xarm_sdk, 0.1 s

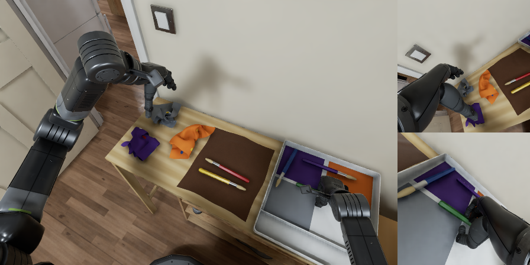R 599 -334 840, 0 1 -100, 100 5 0, 14, tips 17 27 106, 17 68 108, 6 44 74, -10 40 66, -22 39 59. L 498 189 1184, 0 0 -100, -100 0 0, 96, tips 15 12 123, 21 -106 124, 4 -106 125, -13 -107 122, -28 -104 102. Base. Camera 182 -123 1613, 50 31 -81, 47 -88 -5
right.set_servo_cartesian([599.0, -334.4, 840.2, -179.8, -0.4, 93.1])
right.set_gripper_position(122)
right.move_thumb(16.9, 26.8, 106.3)
right.move_index(17.3, 67.6, 107.7)
right.move_middle(5.8, 43.5, 74.2)
right.move_ring(-10.2, 40.3, 65.8)
right.move_little(-21.6, 38.7, 59.4)
left.set_servo_cartesian([498.3, 189.3, 1184.3, 179.8, 0.1, -90.0])
left.set_gripper_position(850)
left.move_thumb(15.0, 12.0, 123.1)
left.move_index(21.1, -105.7, 124.2)
left.move_middle(4.0, -106.2, 125.3)
left.move_ring(-12.6, -106.9, 121.5)
left.move_little(-28.2, -104.4, 102.2)
base.move(0.0, 0.0, 0.0)

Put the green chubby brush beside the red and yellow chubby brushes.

right.set_servo_cartesian([598.9, -335.1, 839.1, -179.8, -0.4, 93.1])
right.set_gripper_position(99)
right.move_thumb(17.9, 29.8, 106.3)
right.move_index(17.4, 64.5, 107.5)
right.move_middle(5.7, 43.6, 74.3)
right.move_ring(-10.2, 40.3, 66.0)
right.move_little(-21.3, 38.7, 59.4)
left.set_servo_cartesian([498.4, 189.4, 1184.4, 179.8, 0.1, -90.0])
base.move(0.0, 0.1, 0.0)
